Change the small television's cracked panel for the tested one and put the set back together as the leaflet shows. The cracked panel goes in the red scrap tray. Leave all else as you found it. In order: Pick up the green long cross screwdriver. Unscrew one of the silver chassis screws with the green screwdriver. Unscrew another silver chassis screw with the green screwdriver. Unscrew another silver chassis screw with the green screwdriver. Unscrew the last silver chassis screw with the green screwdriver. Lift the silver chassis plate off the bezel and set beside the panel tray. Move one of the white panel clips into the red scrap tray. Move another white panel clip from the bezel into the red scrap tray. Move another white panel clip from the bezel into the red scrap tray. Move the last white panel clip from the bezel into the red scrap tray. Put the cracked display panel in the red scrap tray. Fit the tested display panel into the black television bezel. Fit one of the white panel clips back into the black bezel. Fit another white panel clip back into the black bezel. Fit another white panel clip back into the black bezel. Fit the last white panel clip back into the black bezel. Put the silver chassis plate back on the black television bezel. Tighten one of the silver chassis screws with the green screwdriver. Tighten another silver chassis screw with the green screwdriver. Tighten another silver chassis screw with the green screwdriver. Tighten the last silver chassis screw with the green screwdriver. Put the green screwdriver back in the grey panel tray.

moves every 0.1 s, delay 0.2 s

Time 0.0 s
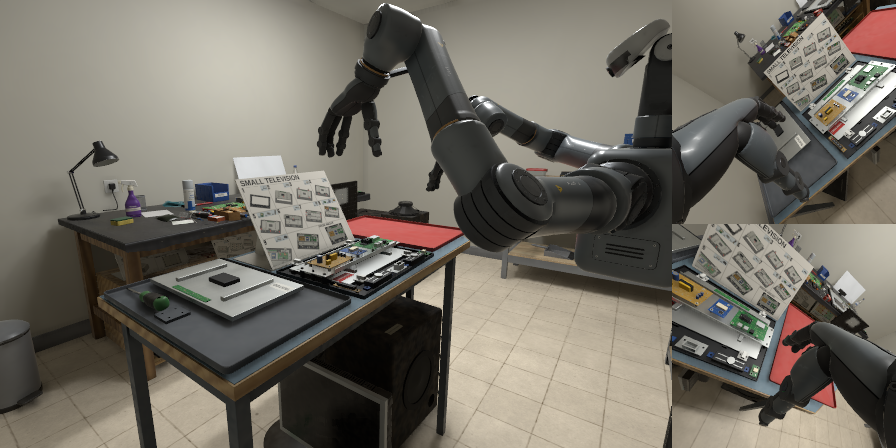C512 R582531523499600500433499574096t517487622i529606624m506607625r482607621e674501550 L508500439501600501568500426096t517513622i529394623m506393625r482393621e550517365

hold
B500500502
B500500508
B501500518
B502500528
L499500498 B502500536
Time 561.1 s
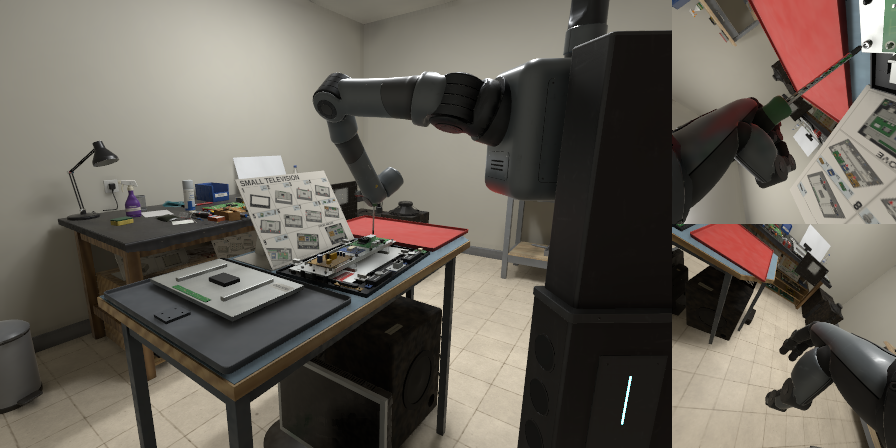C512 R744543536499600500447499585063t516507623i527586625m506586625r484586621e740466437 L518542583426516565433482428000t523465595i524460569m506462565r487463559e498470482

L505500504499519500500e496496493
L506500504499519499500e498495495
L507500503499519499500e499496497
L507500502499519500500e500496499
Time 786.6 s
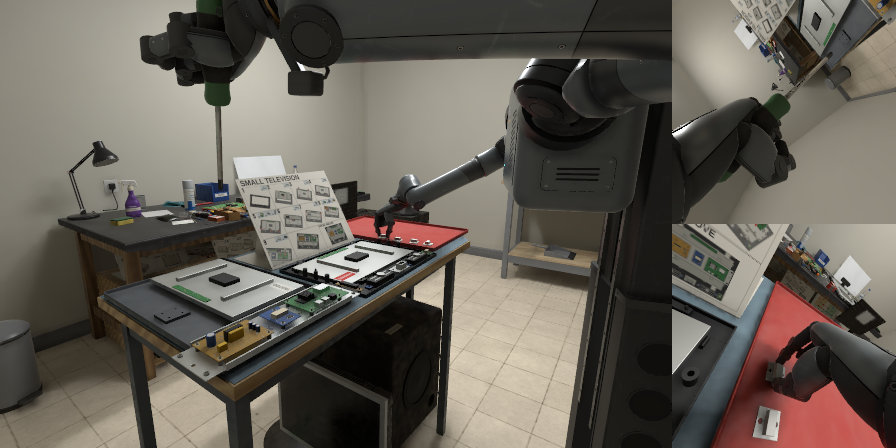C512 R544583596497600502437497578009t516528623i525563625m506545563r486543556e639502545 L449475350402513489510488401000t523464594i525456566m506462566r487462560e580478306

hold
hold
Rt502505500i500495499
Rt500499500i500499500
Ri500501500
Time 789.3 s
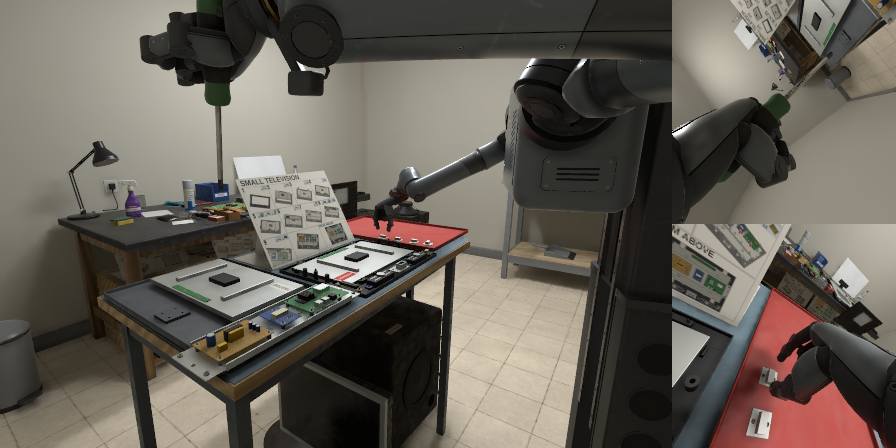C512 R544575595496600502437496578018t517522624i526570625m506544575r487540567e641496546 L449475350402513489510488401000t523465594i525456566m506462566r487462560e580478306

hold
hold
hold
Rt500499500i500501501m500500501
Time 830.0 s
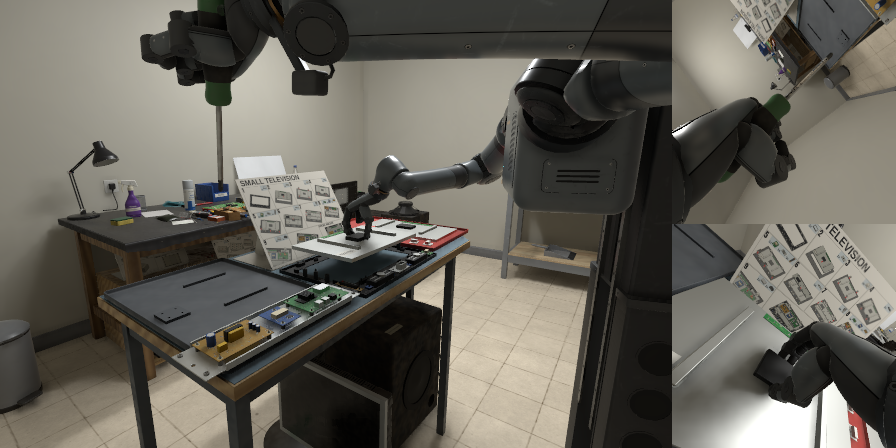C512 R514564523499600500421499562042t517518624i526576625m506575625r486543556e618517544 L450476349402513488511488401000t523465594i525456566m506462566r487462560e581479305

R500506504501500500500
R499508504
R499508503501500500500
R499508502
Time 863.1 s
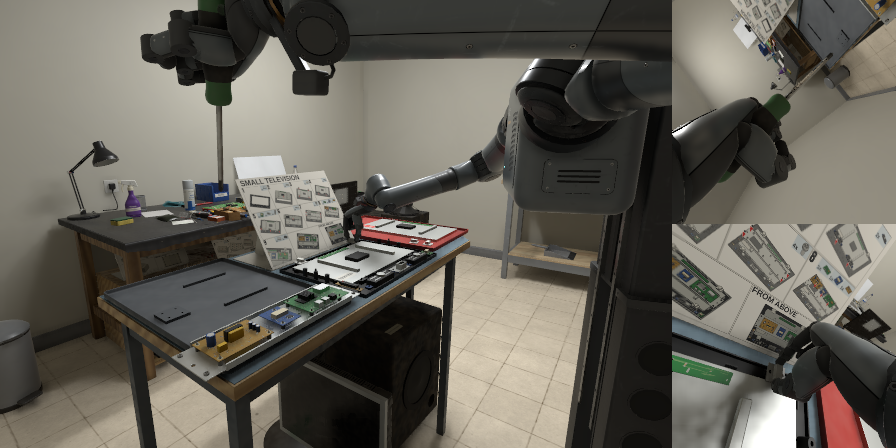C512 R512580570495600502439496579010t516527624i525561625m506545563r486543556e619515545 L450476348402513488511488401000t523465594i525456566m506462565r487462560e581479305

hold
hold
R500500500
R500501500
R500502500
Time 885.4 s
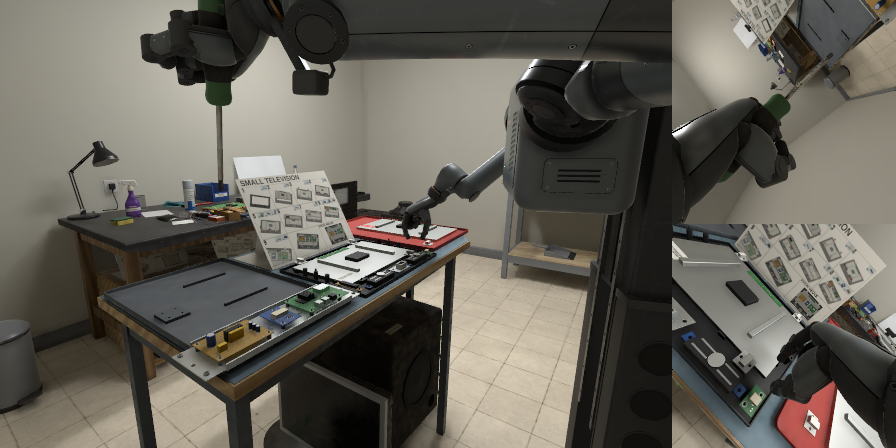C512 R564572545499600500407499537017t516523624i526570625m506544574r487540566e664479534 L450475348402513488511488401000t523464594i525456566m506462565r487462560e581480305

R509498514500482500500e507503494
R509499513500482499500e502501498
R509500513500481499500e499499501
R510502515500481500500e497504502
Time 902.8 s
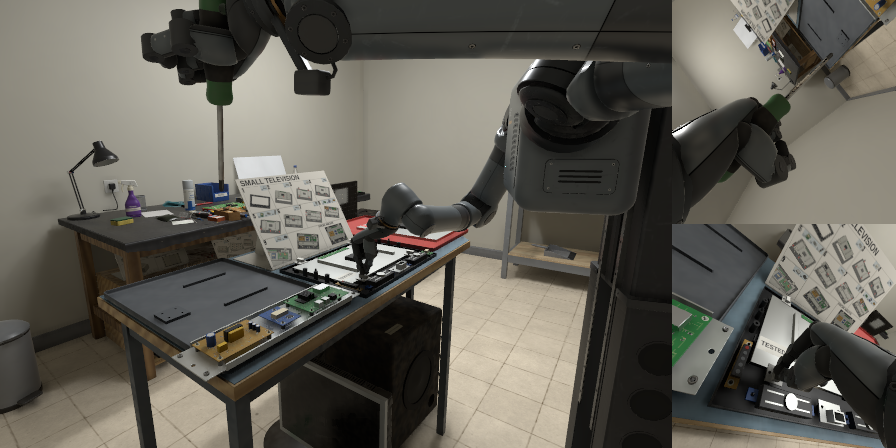C512 R516578480498600501438498579000t513545622i523547623m506545564r486543556e602545516 L450476348402513488511488401000t523465594i525456566m506462565r487462560e581480305

R501495501500498500500
R500491501499495499500
R499488502499492499500
R498487502499490499500
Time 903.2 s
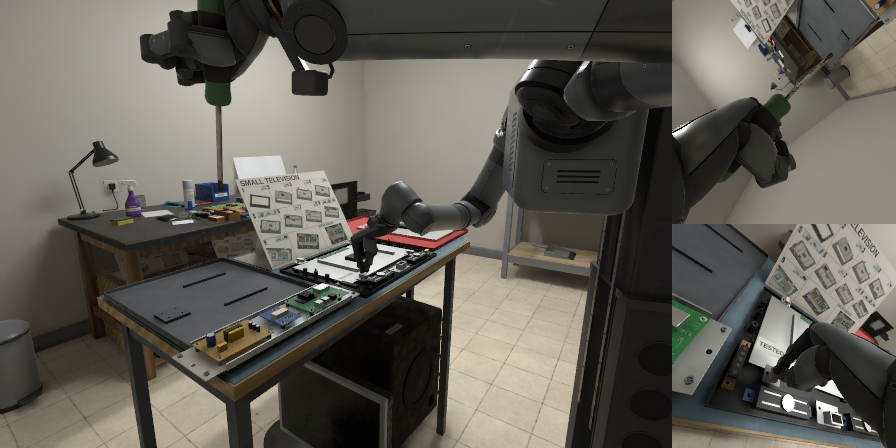C512 R516577481499600501437499577000t512545622i523546623m506545564r486543556e602545516 L450476349402513488511488401000t523465594i525456566m506462565r487462560e581480305

R498487502498489498500
R498487502498490498500e499492511
R499492501e499494508
R500497500
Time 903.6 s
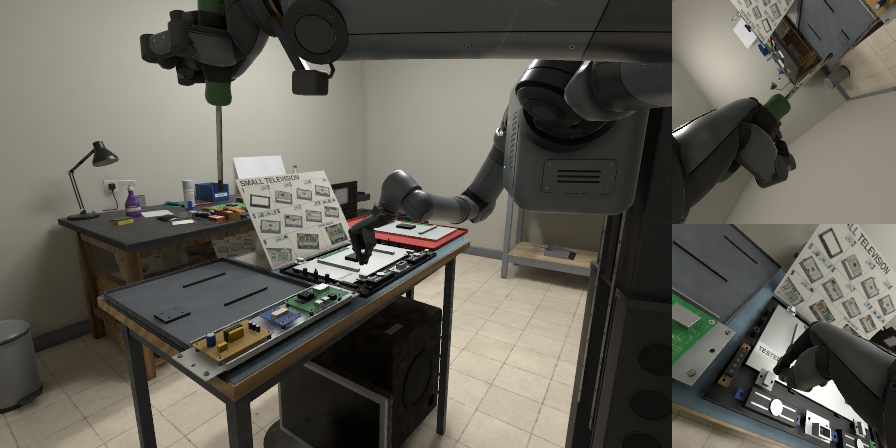C512 R515571481501600498426502567000t512545622i523546623m506545564r486543556e602543520 L450476348402513488511488401000t523465594i525456566m506462565r487462560e581480305

R500500500500500500500
R500500500
R501500500500499500500t506514494i499485492
R501501500500496500500t505508497i499492496m500500502r500499502
R500502500500491501500t505495500i501507500m500500506r500499505
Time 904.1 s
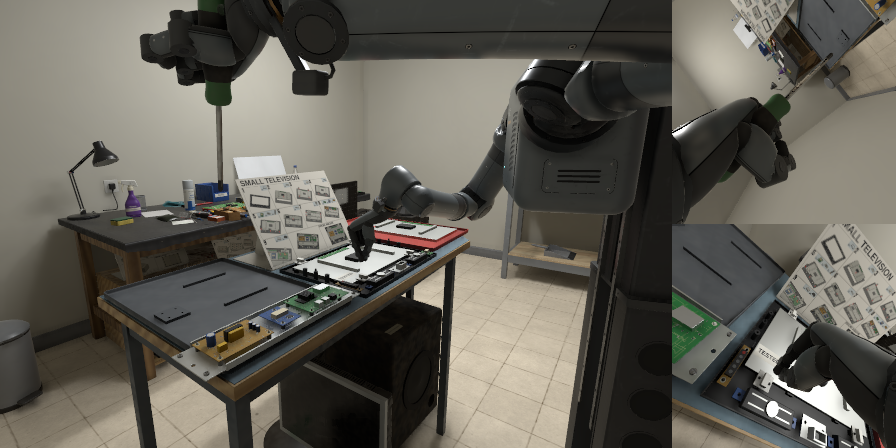C512 R515570481501600498424502565000t512545622i523546623m506545564r486543556e602541522 L450476348402513488511488401000t523465594i525456566m506462565r487462560e581480305

R500503500501486501500t503486502i501517502m500499510r500497507
R500503501501483502500t503486502i501516502m500499508r500498507
R500503501501483502500t502489501i501511501m500500505r500500506
R500503501501482502500t501495500m500500502r500500504
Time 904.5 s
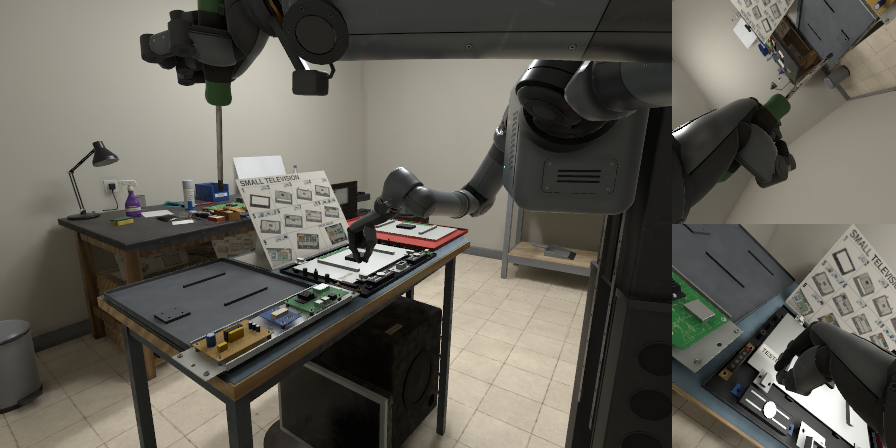C512 R515571481501600499414501552000t515537623i524556624m506544571r487540562e604539525 L450476348402513488511488401000t523465594i525456566m506462565r487462560e581480305

R499503500501482502500t501498500
R499502501501482502500m500500501
R499502501501482501500e506484516
R499502501501482502500e505483515
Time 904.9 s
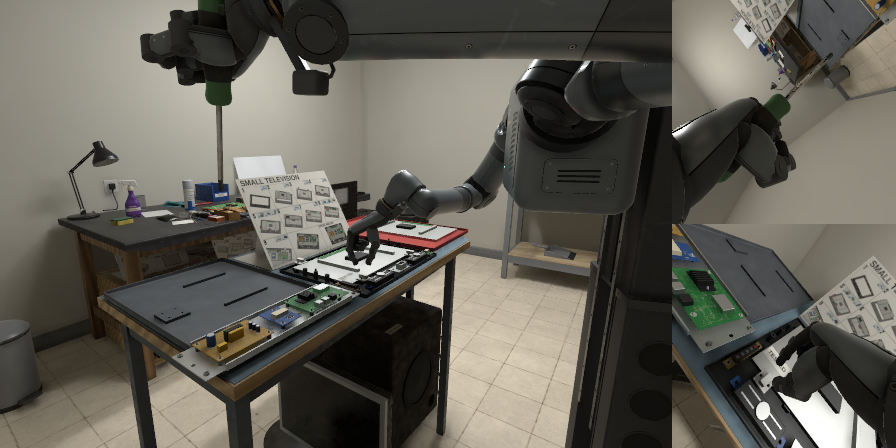C512 R514572482498600501404498527008t517529623i525563625m506544574r487540567e608534531 L450476348402513488511488401000t523465594i525456566m506462565r487462560e581480305

R500503500501482502500
R500503500501482502500
R500502500501482502500
R500502501501482501500
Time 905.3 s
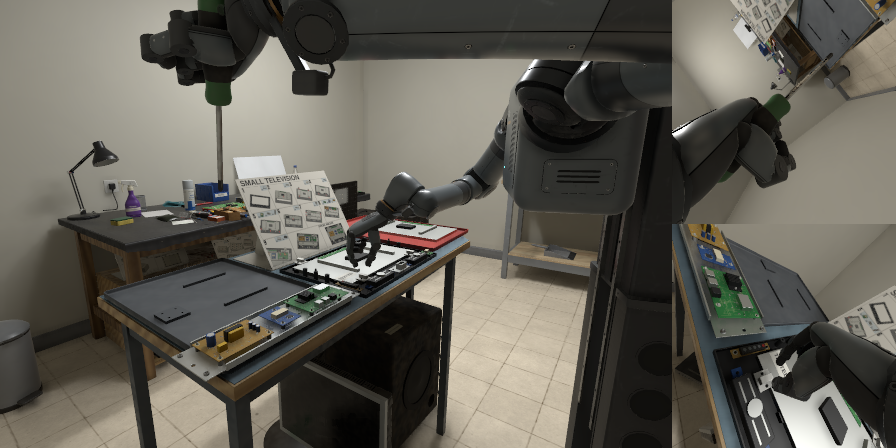C512 R514573482495600502400495499008t517529623i525563625m506544575r487540567e611528537 L450476348402513488511488401000t523465594i525456566m506462565r487462560e581480305

R500502501501482501500
R499502501501482502500
R499503501501482502500
R499503501501482502500
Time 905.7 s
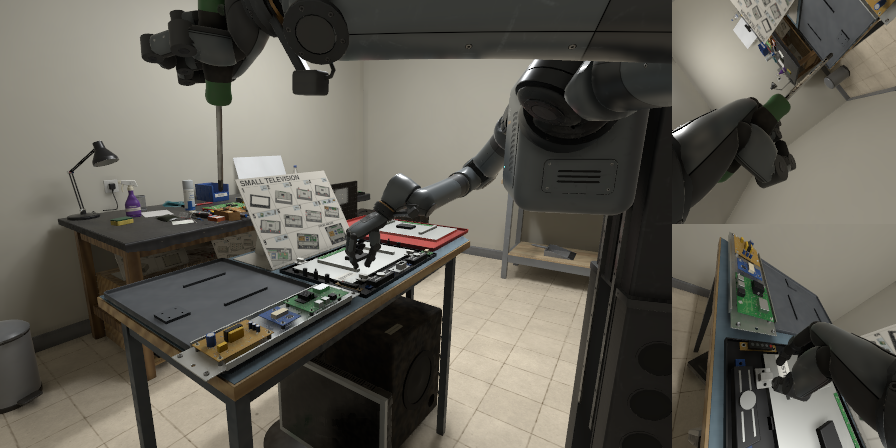C512 R514574482492600503404493472008t517529623i525563625m506544575r487540567e612521542 L450476348402513488511488401000t523465594i525456566m506462565r487462560e581480305

R499503501501485501500
R499503501501489501500
R500505501
R500506500
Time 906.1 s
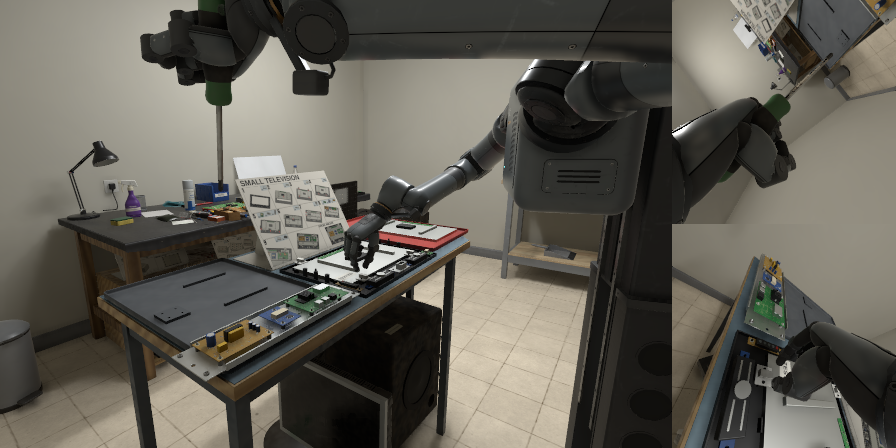C512 R513576482489599503414492449008t517529623i525563625m506544575r487540567e610514545 L450476348402513488511488401000t523465594i525456566m506462565r487462560e581480305

R500506500
R500506500
R500505500
R500504500
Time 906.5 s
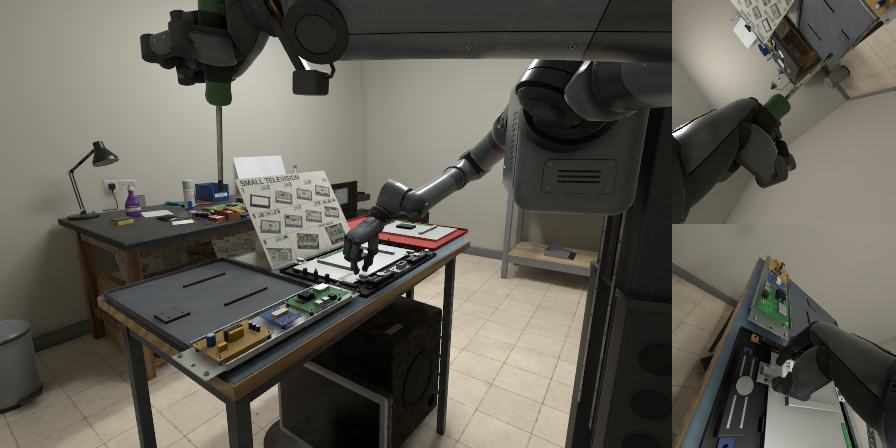C512 R513578483489599502416492447008t517529623i525563625m506544575r487540567e610514545 L450476348402513488511488401000t523465594i525456566m506462565r487462560e581480305

R500504500
R500504499
R500503500
R501502500
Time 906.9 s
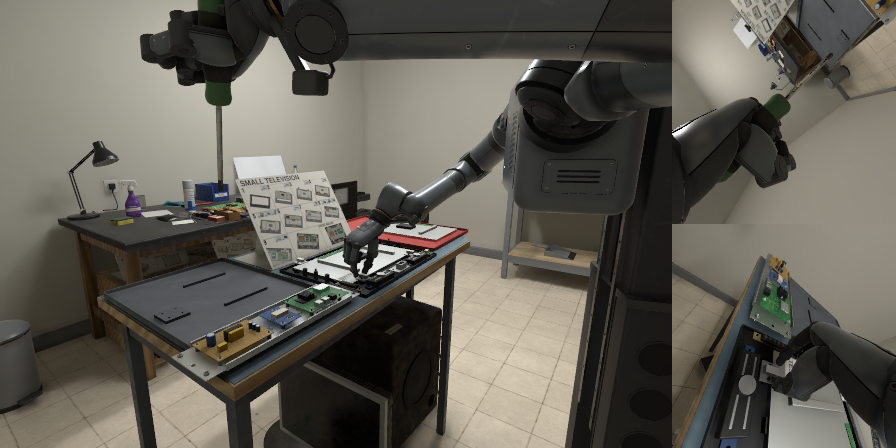C512 R513580482489599502416492447008t517529623i525563625m506544575r487540567e610515545 L450476348402513488511488401000t523465594i525456566m506462565r487462560e581480305

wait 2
R500501500
hold
R500501500500499499500
R500500500502499498500
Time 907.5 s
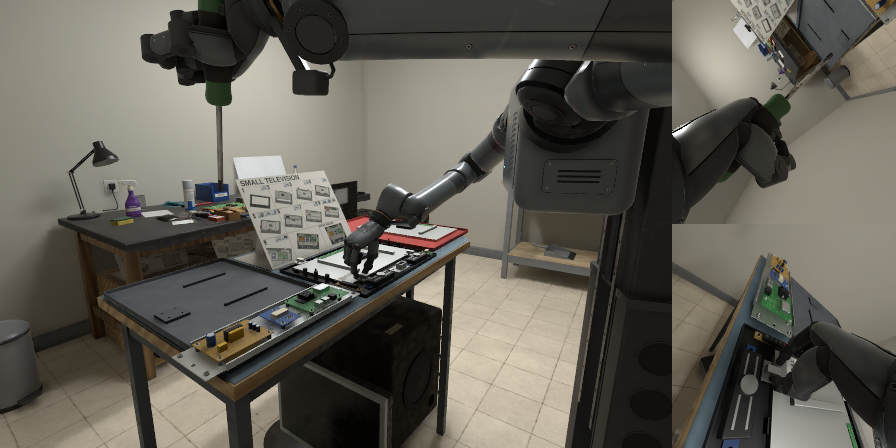C512 R513581482489599502416492447008t517529623i525563625m506544575r487540567e610516544 L450476348402513488511488401000t523465594i525456566m506462565r487462560e581480305

R500500500504500497500
R500499500503500498500
R500499500501500499500
hold
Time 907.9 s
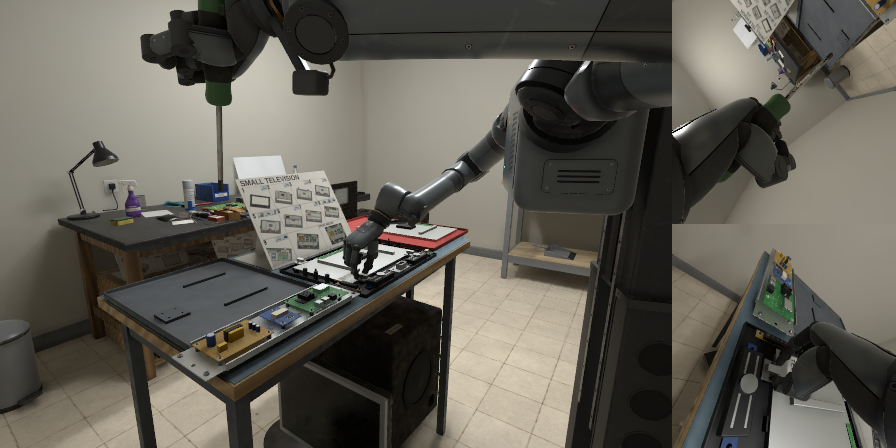C512 R513581482492599506416496446008t517530623i525563625m506544575r487540567e608515545 L450476348402513488511488401000t523465594i525456566m506462565r487462560e581480305

hold
Rt500504500i500496500
hold
Rt500505500i500496500
Rt500504500i500501500
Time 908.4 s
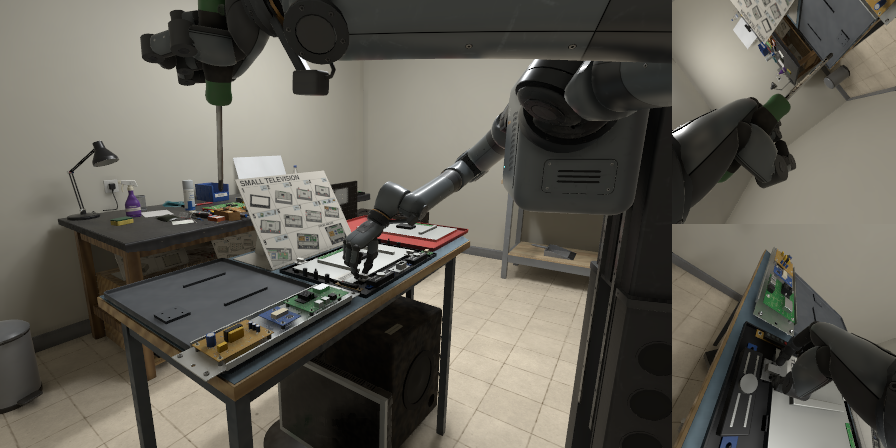C512 R513581482492600506416497446006t517531623i525562625m506544575r487540567e607515545 L450476348402513488511488401000t523465594i525456566m506462565r487462560e581480305

Rt500501500i500498500
Rt501502499i500496499m500500499r500501498
Rt500501499m500500498
Rm500500497r500500497
Rr500500498
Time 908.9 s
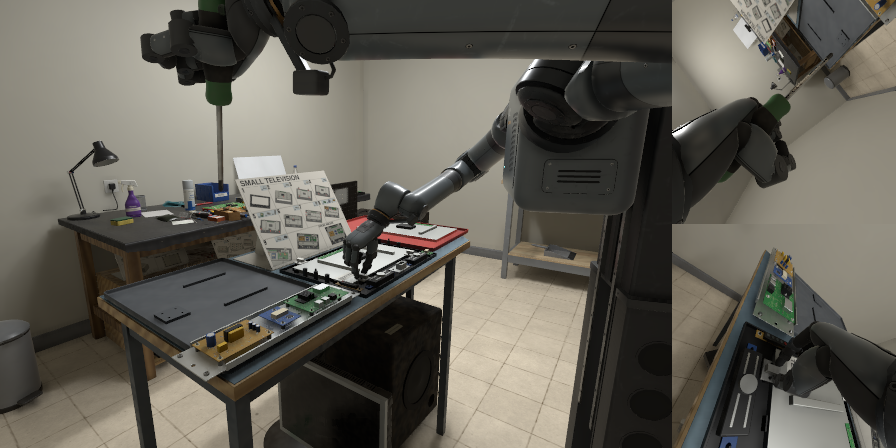C512 R513580482492600506416497446003t517533624i525562626m506544574r487540566e607515545 L450476348402513488511488401000t523465594i525456566m506462565r487462560e581480305

Rm500500498
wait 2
R501500500
R502500500499500501500
Rr500500499
R501499499499500501500
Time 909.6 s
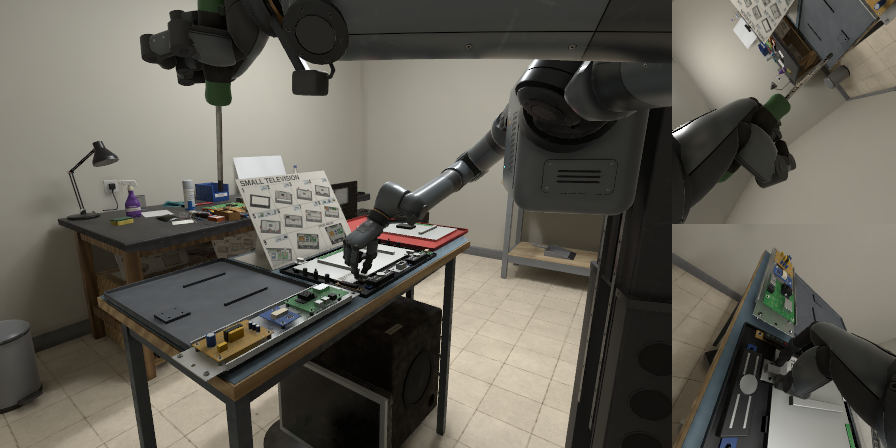C512 R513580482492599506416497446004t517533623i525561625m506544571r487541564e607515545 L450476348402513488511488401000t523465594i525456566m506462565r487462560e581480305

R501499499
R501499499499500501500
hold
R500499500499500500500
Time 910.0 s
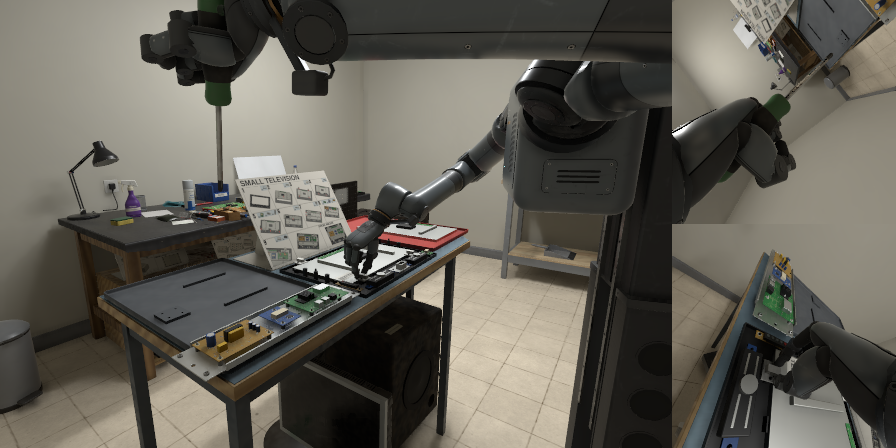C512 R513580482491599505416495446003t516533623i525561625m506544571r487541563e608515545 L450476349402513488511488401000t523465594i525456566m506462565r487462560e581480305

Rt501502500
R500500500
hold
hold
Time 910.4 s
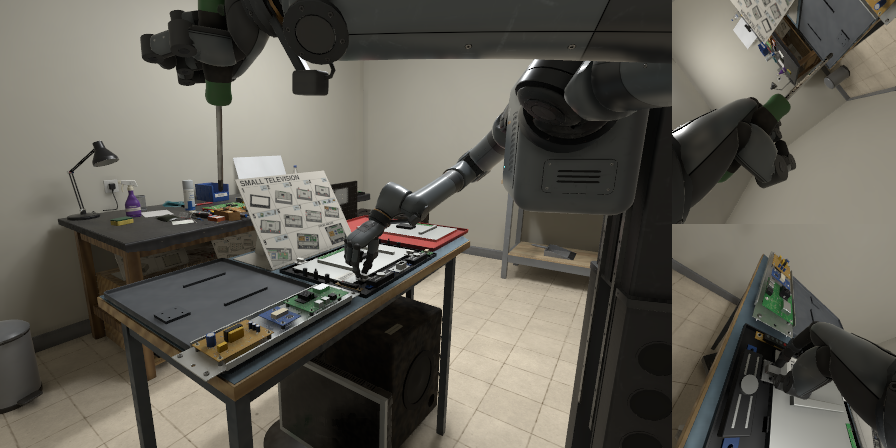C512 R513580482490599504416494446002t516533623i525559625m506544571r487541563e609515545 L450476349402513488511488401000t523465594i525456566m506462565r487462560e581480305

R501500500
R501499500
Ri500498499
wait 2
R501499500i500498500
hold
R500498500
Rt500502499
hold
